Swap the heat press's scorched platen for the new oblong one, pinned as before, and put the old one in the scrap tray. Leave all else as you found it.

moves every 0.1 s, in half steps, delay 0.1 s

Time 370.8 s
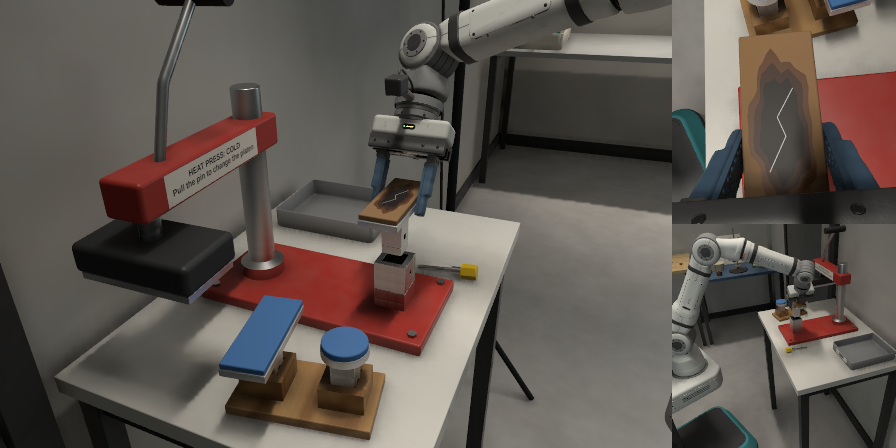C527 R520583428475584452411500546055e606508402

R484500572500532500500
R481508584500536500500
R479508587500538500500
R480510590500540500500
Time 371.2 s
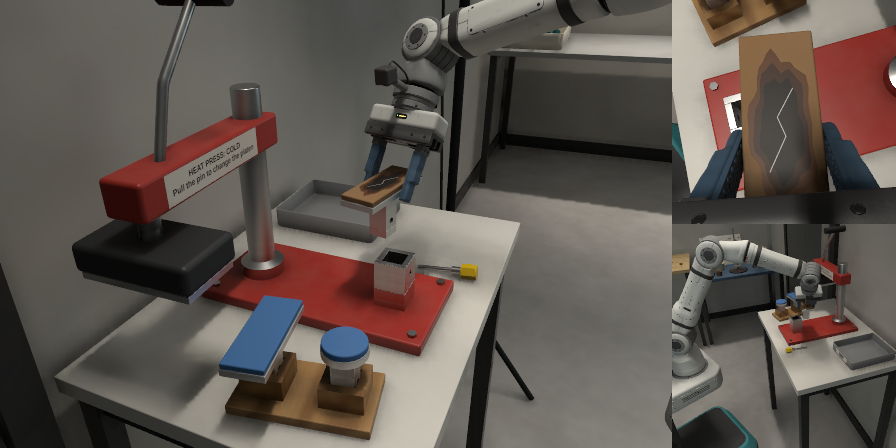C527 R516585444464584459425500566055e604511408

R480510590500540500500
R481510591502540501500
R479510592502540501500
R480510590502538501500
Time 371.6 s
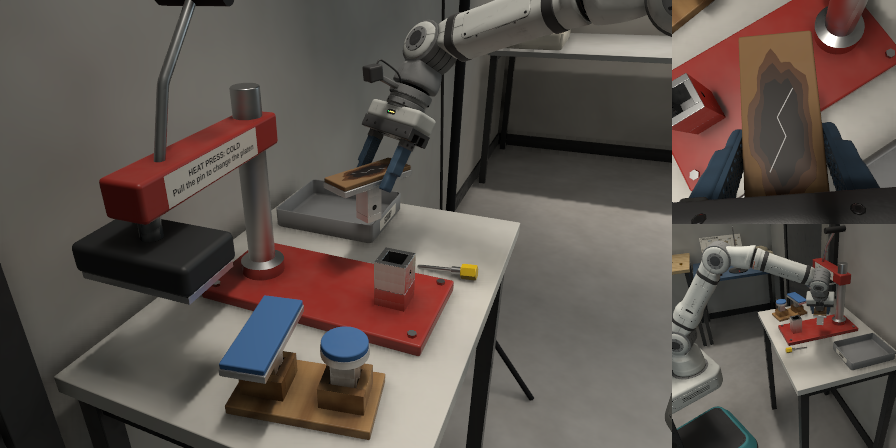C527 R513587460456584469443500582055e603514414

R481510591500538500500
R482510594499540502500
R480510593499540502500
R481510591502540501500
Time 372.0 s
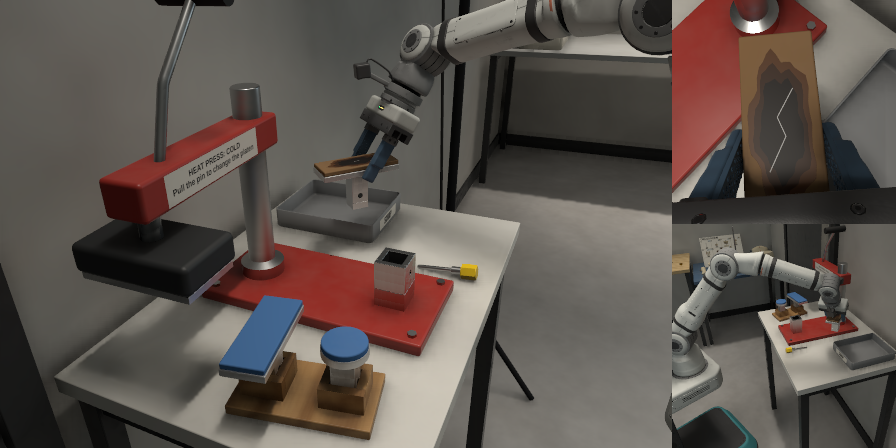C527 R508590481448584483471501596055e599521423

R481510591502540501500
R481510591502540501500
R481520591500538500500
R484536588500536500500
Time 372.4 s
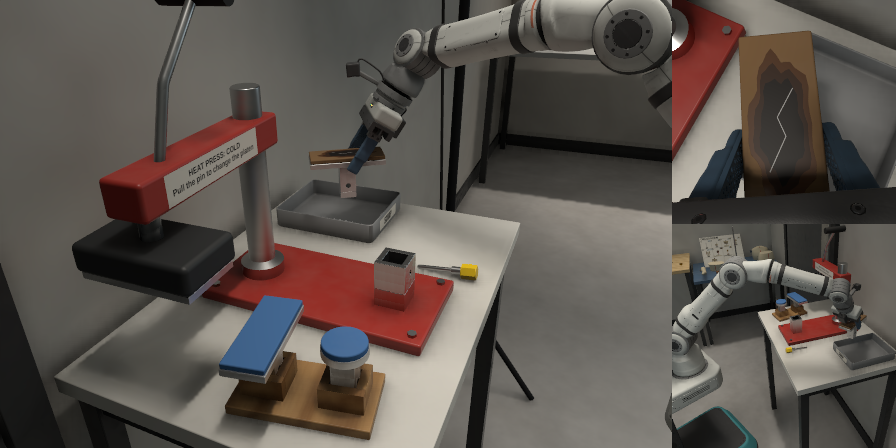C527 R505592497446584497494500600055e596526428

R487556569502528501500
R492572542502516501500
R497568517
R500548504
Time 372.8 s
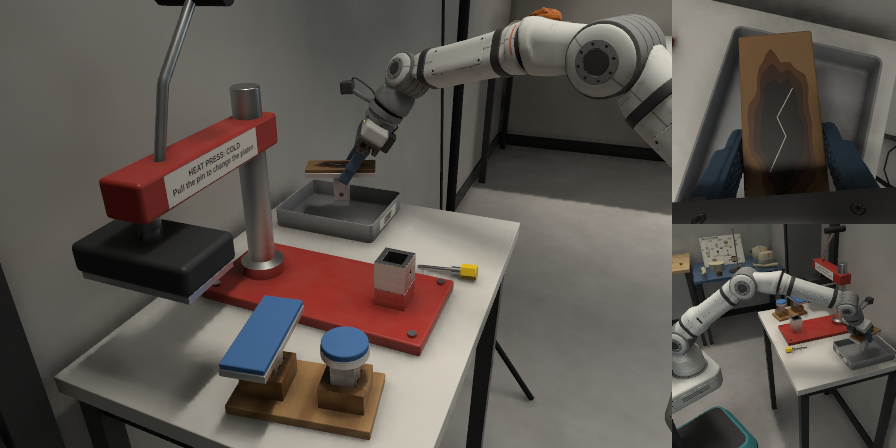C527 R502605509447584505511500599055e592535435

R500524500502500501526
R501508498
hold
hold
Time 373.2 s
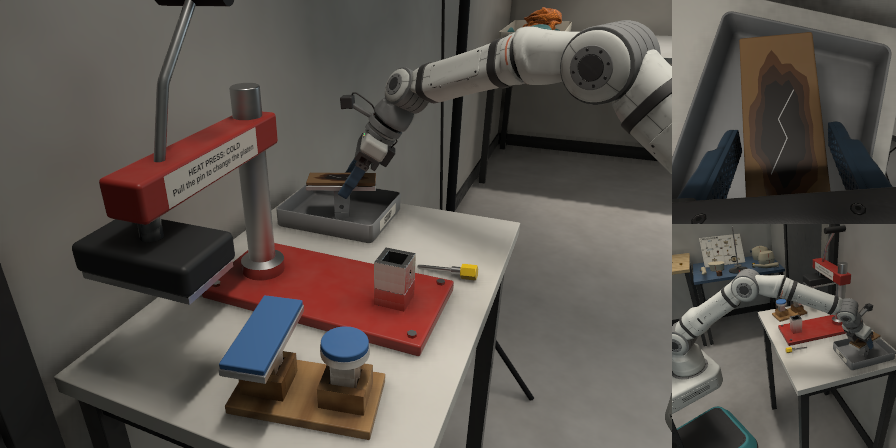C527 R502610509446584506511500599075e591537436

hold
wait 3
R505490499
R515476497
R531450495
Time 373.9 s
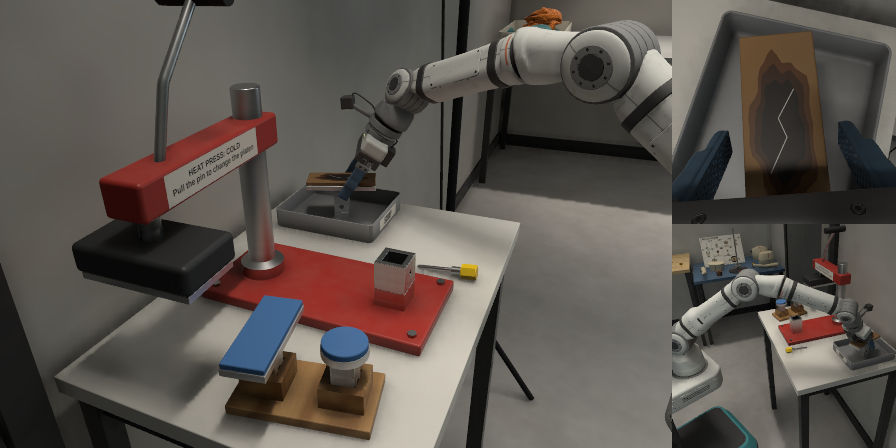C527 R503610509446584506511500599081e591537436

R541436485500496500500
R527442453499484502500
R505464417496470502500
R483484395495462504500
